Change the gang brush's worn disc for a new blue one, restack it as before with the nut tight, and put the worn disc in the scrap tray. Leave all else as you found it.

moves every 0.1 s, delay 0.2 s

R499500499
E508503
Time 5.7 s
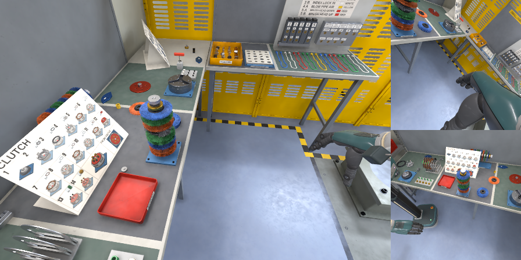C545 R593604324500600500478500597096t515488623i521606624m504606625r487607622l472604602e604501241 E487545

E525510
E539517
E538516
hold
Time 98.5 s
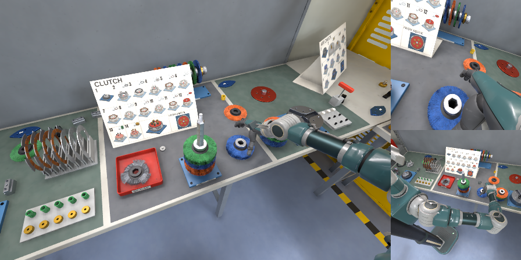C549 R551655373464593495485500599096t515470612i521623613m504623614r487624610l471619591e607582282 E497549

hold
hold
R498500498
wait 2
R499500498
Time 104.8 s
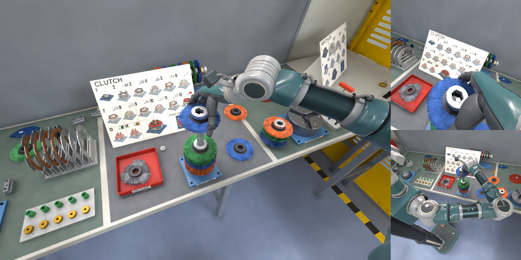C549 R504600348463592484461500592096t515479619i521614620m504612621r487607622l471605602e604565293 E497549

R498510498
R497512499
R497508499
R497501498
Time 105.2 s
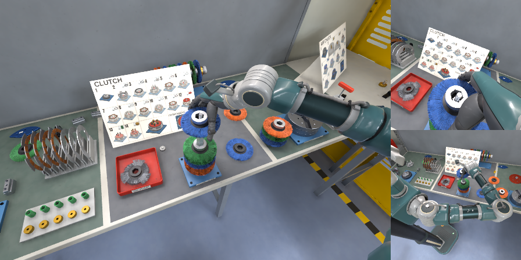C549 R504604348463592485462500592096t514479618i521614620m504612621r487607622l471605602e603567293 E497549

hold
Rt500507502
R497501498
R497509498
R497519498
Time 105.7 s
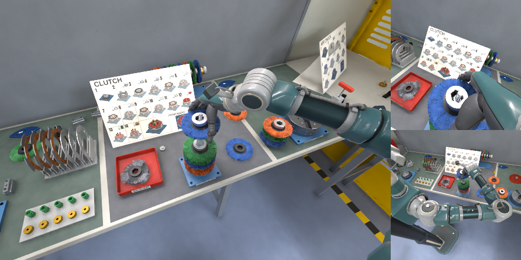C549 R504605348463592485462500592096t513479618i521614620m504612621r487607622l471605602e603567292 E497549

R497527498
R498531498t502508502i500486505m500499500
R498533498
R498532497e498510498
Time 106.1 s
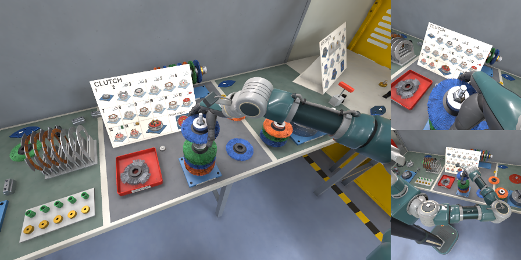C549 R504614348463592485462500592096t514478618i521614620m504612621r487607622l471605602e603572292 E497549

R498526497
R497521498
R497515498
R497510497500499500500t499507502i500485505
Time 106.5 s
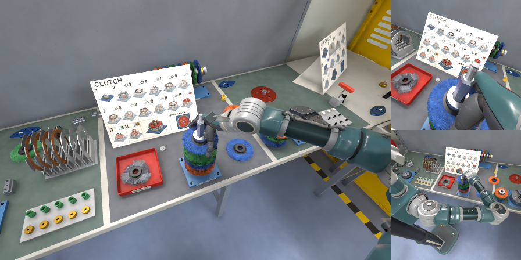C549 R505627348463592485462500592096t515479618i521614620m504612621r487607622l471605602e603576291 E497549

hold
hold
hold
R499499499500500500500
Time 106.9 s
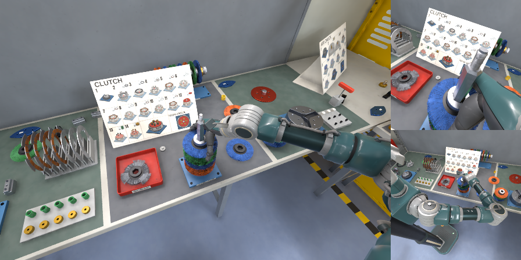C549 R505630348463592485461500592096t515479618i521614620m504612621r487607622l471605602e602577290 E497549

hold
Rt498507502r502497501
hold
R498500498t498505502i500491503r501498501
Rt500501500i500499500m500499500r500499500
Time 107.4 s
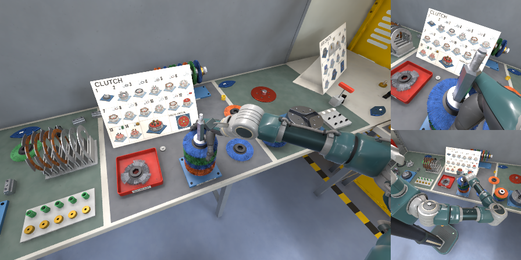C549 R505630349463592485461500592096t515479618i522614620m504612621r488607622l471605602e603577290 E497549

R497501497t500499500i500501500m500501500r499500500l500501499
Ri500501500m500502499r500501499l500502499
Rt501498499i500501499m500503498r500502499l500503498
R498500498t500498498i500501498m500503497r501502499l500503498
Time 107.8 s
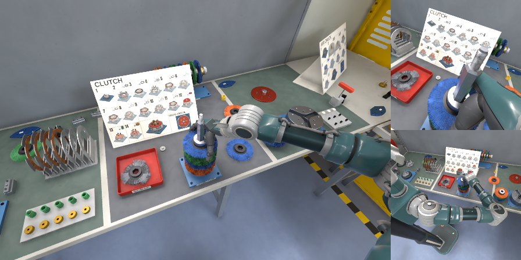C549 R505630348463592485461500592096t515477617i522617619m504613621r486609621l471606601e602578290 E497549

R498500498500500499500t504493495i500508493m500508495r501507495l500509493
Rt498493494m500508495r501518487l500509493
Rt499496497i500505496r500514490l500507494
Rr500506495l500505495
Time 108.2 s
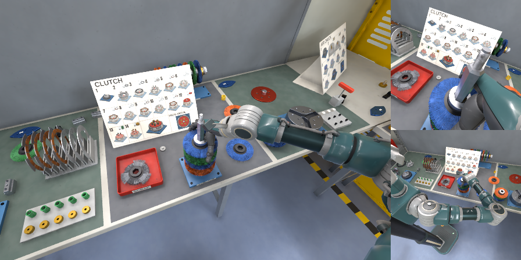C549 R504630348463592484461500592096t516470613i522623613m504621615r487618615l471615594e602578291 E497549

Ri500499501m500501500
R499499499m500501500r500499501
hold
R499499499
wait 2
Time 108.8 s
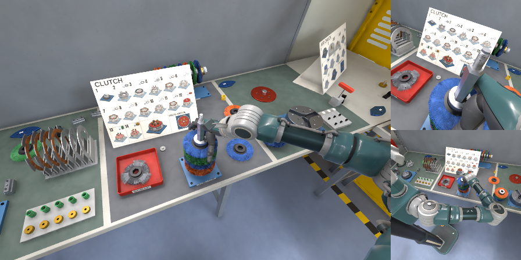C549 R505630348464592485461500592096t515470612i521623613m504624614r487624610l471619590e602578291 E497549

R499499499
hold
R500499499
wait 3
R499493499
R499485499
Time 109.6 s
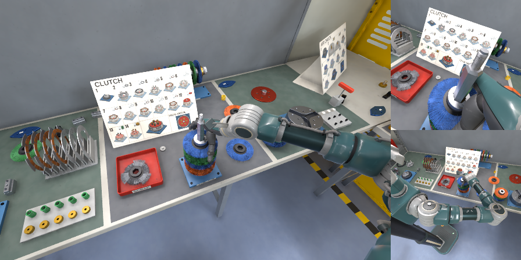C549 R505630348464592485461500592096t515470612i521623613m504624614r487624610l471619590e603577291 E497549

R499474499
R499464499
R499451499
R499441500e501474505
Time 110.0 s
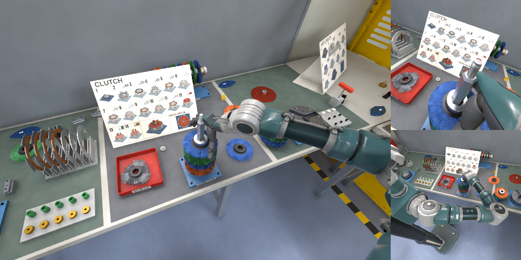C549 R505622348463592485461500592096t515470612i521623613m504624614r487624610l471619590e603573291 E497549

R499435500e501471505
R503436501
R521451509500501500500
R541469518500502499500
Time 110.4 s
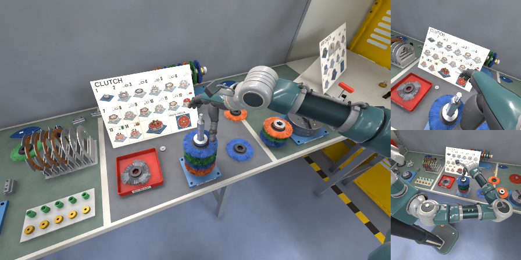C549 R505596349463592485461500592096t515470612i521623613m504624614r487624610l471619590e604562293 E497549

R555485523500503499500
R560495524500503500500
R561500525500503500500
R560500526500504499500e510497486
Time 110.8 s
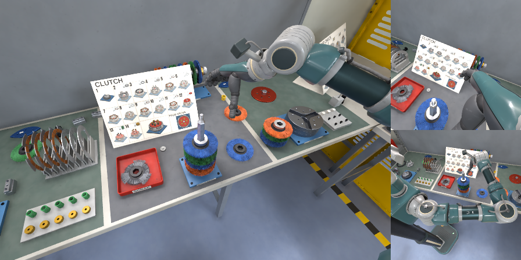C549 R524585357463592486464500593096t515470612i522623613m504624614r487624610l471619590e611560285 E497549

R559502526500504499500
R559504525500503499500
R560511524500503499500
R558518524500504499500
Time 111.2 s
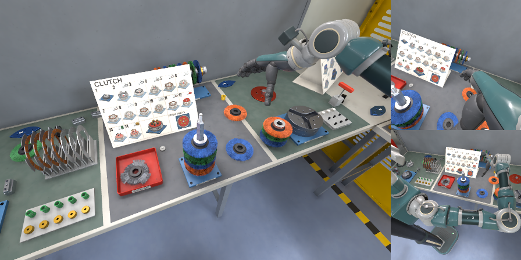C549 R550585369463592488469500595096t515470612i522623613m504624614r487624610l471619590e614559280 E497549

R554527522501504499500
R549535520501504499500
R542545517500504499500e493512508
R534552514500504499500
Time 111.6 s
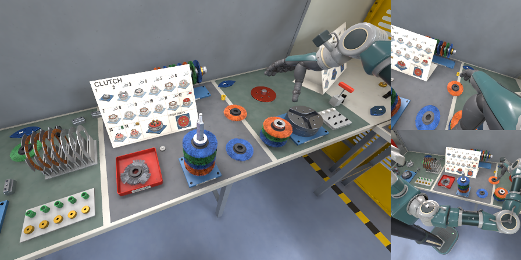C549 R575594380463592490474500597096t515470612i522623613m504624614r487624610l471619590e612563281 E497549

R525558510501503499500
R517561506501503499500
R510558503
R504550501501502499500
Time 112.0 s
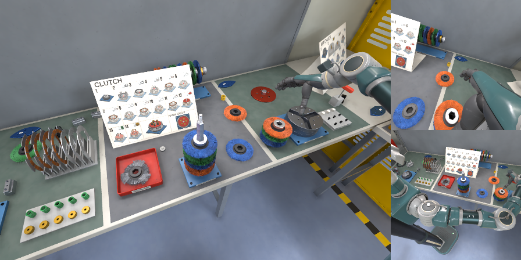C549 R590618386463593492479500598096t515470612i522623613m504624614r487624610l471619590e608572285 E497549

R500537499
R499524498
R499511498500501500500
hold
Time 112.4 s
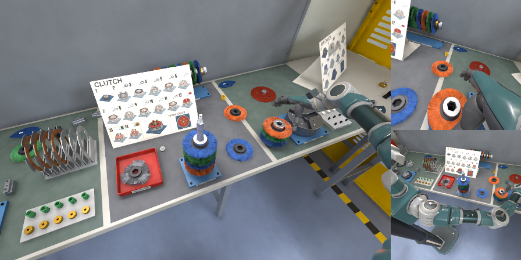C549 R592638387463593494482500598096t515470612i522623613m504624614r487624610l471619590e605580286 E497549

hold
hold
hold
hold
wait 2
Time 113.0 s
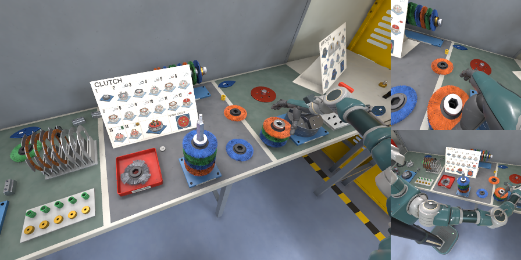C549 R592640387463593494483500598096t515470612i522623613m504624614r487624610l471619590e604580287 E497549

R498505498e497500504
R498513498
R498520498
R498524497
R499521497
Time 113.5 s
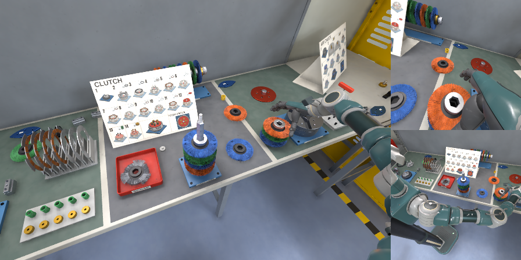C549 R592645387463593494483500598096t515470612i522623613m504624614r487624610l471619590e603582288 E497549

R498515498
R499506498
hold
R499499498
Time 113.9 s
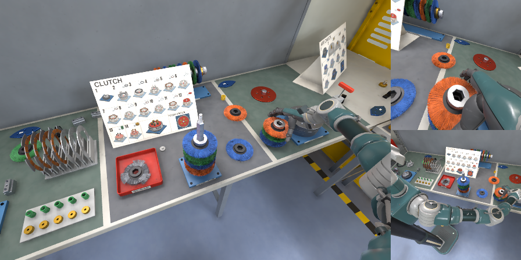C549 R592652387463593494483500598096t515470612i522623613m504624614r487624610l471619590e600585289 E497549

Rt500503502i500496503m500497503r500497502l500497503
Rt500507505i500490507m500491506r500491506l501492507
Rt500512507i500487508m500487508r500488508l500488509
Rt500510506i500491506m500487508r500489508l500489508
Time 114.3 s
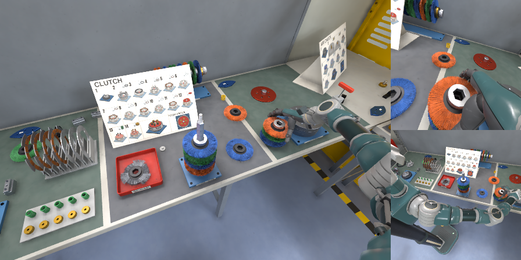C549 R592653387463593494483500598096t515473614i521619616m504620617r487620613l472615594e600585289 E497549

Rt500502501i499497501m500495502r500494504l500496503
Rt500500499i499493502m500503497
Rt500506502i499491503m500502497l500501499
Rt501511504i499491503m500499499
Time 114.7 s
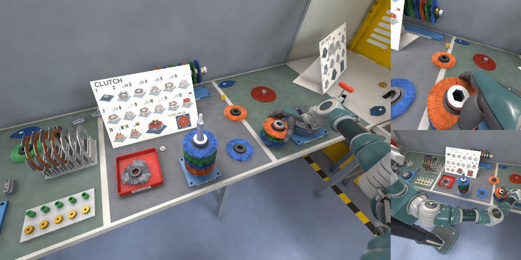C549 R592652387463593494483500598096t515475616i522615619m504611622r487610620l472606601e600585289 E497549

hold
Rt500511503i499486505m500495502r500497502l500498502
Rt498509502i499484506
Rm500495502r500496501
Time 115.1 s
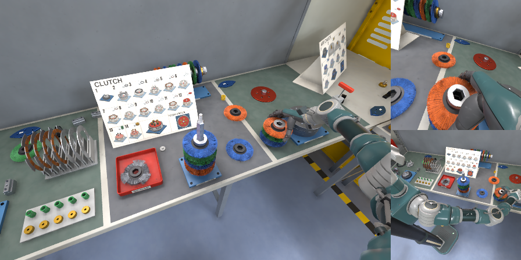C549 R592653387463593494483500598096t516481619i522616618m504612621r487610620l472607601e600585289 E497549

Rt497507502i499485506r500495501
R499498498
R499492498r501498500
R499484498
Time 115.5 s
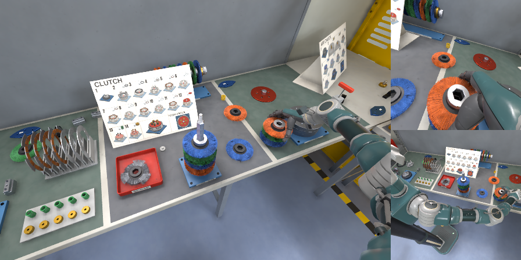C549 R592652387463593494483500598096t516481619i522616619m504611622r487608621l472604602e600585289 E497549

R499471499
R499460498m501496501r500501500
R498452498500499500500
R496449498e510476497
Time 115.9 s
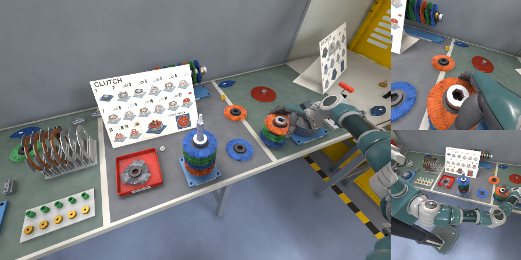C549 R592642386463593494483500598096t515480619i522616619m504611622r488608620l472604602e605580286 E497549

R494447497t498507502r500498501
R491447495500499500500
R487449493
R482451492500499500500i499484506r500497501
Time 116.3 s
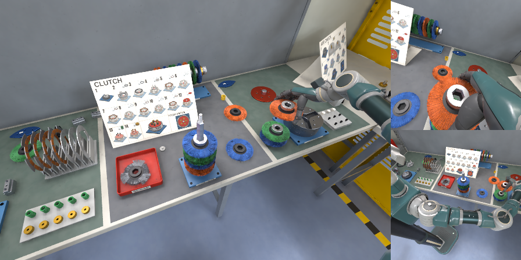C549 R590620386463593493481500598096t514480619i522616619m504611622r487609621l472604602e610570283 E497549

R477454490500499500500
R472456487500498501500
R463459483
R455462479500498500500e505485494
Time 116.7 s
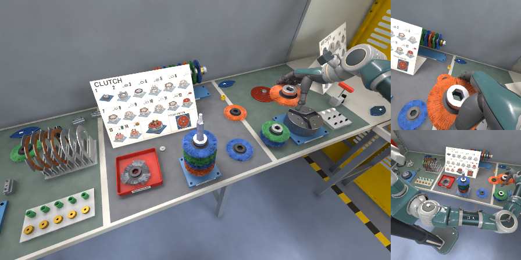C549 R581600382463593493479500598096t514480619i522616619m504611622r487608621l472604602e613564280 E497549

R446468476500498500500
R440475473500498501500
R437484472500498501500
R436490471500498501500
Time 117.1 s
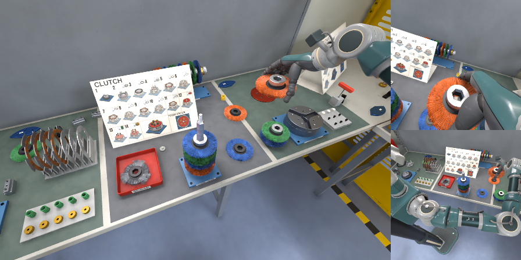C549 R559587372463593492477500597096t514480619i522616619m504611622r487608621l472604602e615559278 E497549

R435495471500498501500t499506501i499485505
R435498471500498501500e491499514
R435499471499497501500e486497520
R436500471e483498523
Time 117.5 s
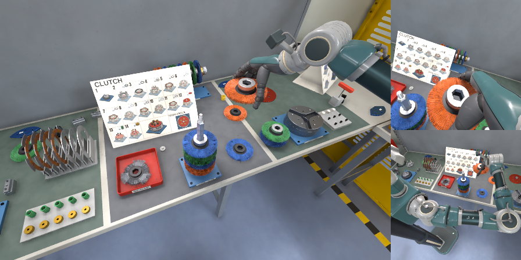C549 R531584360462592491474499597096t514480618i522615619m504610622r487608621l472604602e612559283 E497549

R444507474500498501500e482502522
R455514479e484506518
R474519487e490508510
R490519494
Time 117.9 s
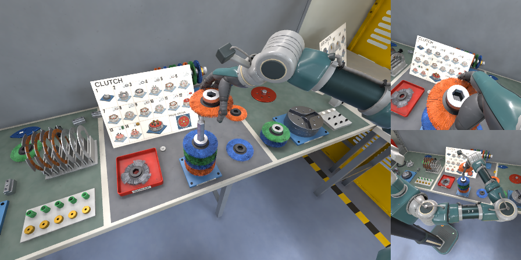C549 R508587349462592489471500596096t514479618i522614620m504610622r487607621l472604602e605559292 E497549

R498512497
hold
hold
R498499499
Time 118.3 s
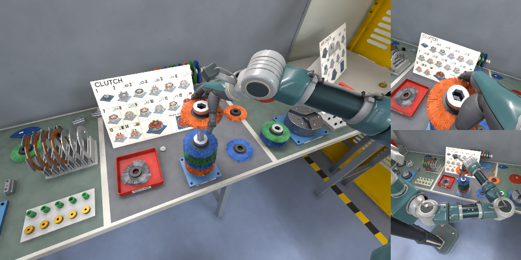C549 R505593347462592489471500596096t514479618i522614620m504610622r487607621l472604602e604562292 E497549

hold
hold
R500500499
hold
R499500499
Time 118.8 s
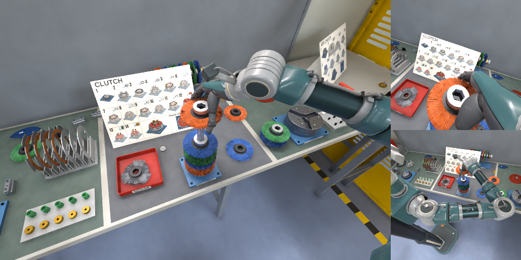C549 R505593348462592489471500596096t514479618i522614620m504610622r487607621l472604602e604562293 E497549

hold
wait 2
R498508499
R497516500t500506502i498485505r501498501
R498518500500501500500
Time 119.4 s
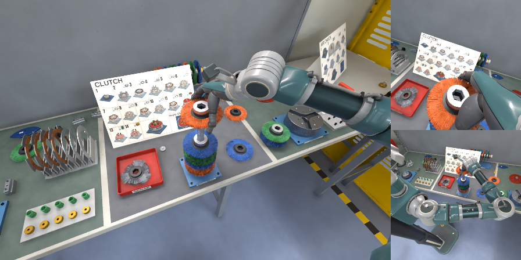C549 R505594348462592489471500596096t514479618i522614620m504610622r487607621l472604602e604563293 E497549

R499516500
R499514498
R499511498m501498501r500497501
R499509498
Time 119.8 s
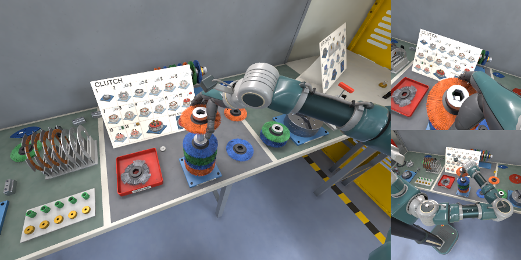C549 R505602348462592489472500596096t515479618i521614620m504610622r487607621l472604602e604566292 E497549

R498510498
R498506499
hold
hold
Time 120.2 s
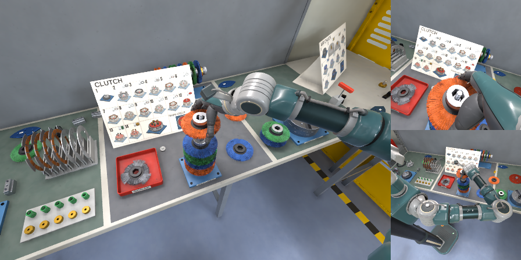C549 R505606348462592489472500596096t515479618i521614620m504610623r487607622l472604602e604568292 E497549

hold
R498509499
R498519498
R498527498
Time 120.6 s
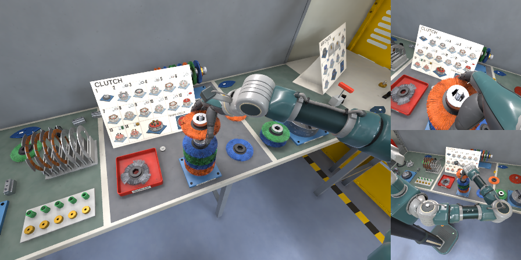C549 R505608349462592489472500596096t515479618i521614620m504610623r487607622l472604602e604569292 E497549

R498529499e500509498
R498526498
R498519498t498507502i500486505m500498500r502497501
R498514498
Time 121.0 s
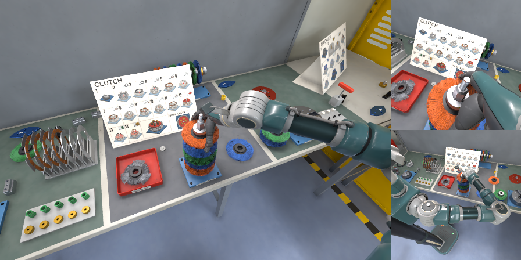C549 R505619348462592489472500596096t515479618i521614620m504610623r487607622l472604602e603573291 E497549

R498510498
hold
hold
hold
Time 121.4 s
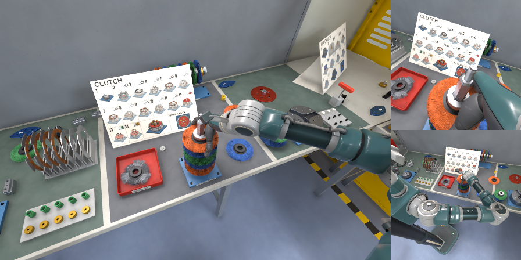C549 R505623349461592489472499596096t514479618i522614620m504610622r487607622l472604602e603575291 E497549

R499499499500500500500t501506502i498485505
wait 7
Ri499486505
Rt499503502i500493503m500499500r500499500
R498501498t500499500i500501500m500501500r500501500
Rt497500499i500501499m500501499l500501499
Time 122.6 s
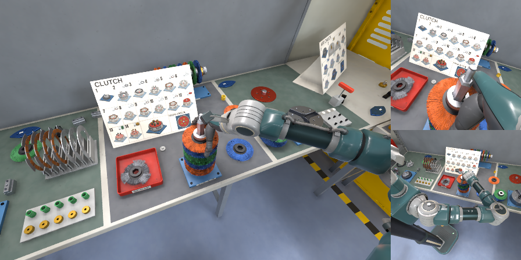C549 R505623349461591489472499596096t515479618i521614620m504610622r487607622l472604602e603575291 E497549

R498501498500499499500t500499499i500501499m500502499r500501499l500502498
Rt504498499i500501499m500502499r501501499l500504497
Rt499497498i500502498m500503498r501503498l500504498
R499500499t498493495i499508493m500510493r501514491l499515489
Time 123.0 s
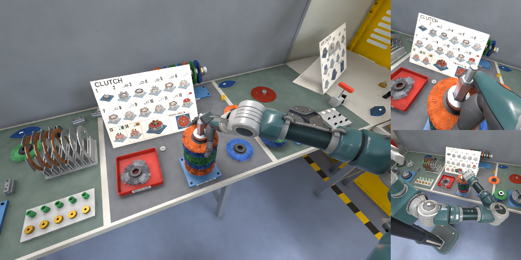C549 R505623348462592489471499596096t514477617i522617618m504612621r487609621l472604602e603575291 E497549

Rt498492493i499506494r501511492l499516486
Rt501495496i500503497m500507495r500508494l499510491
Rt502501500r500504496
Ri500500501
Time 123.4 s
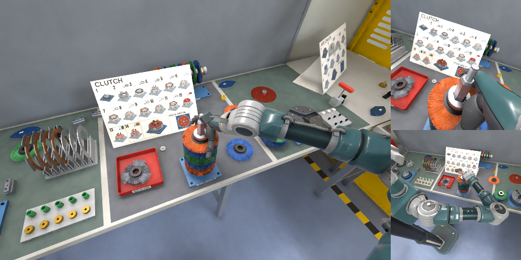C549 R505624348462592489471500596096t513468610i521624612m504622615r488621613l472618592e603575291 E497549

R499499499t501501501r500502499
Rt500500501
Rt500501501
hold
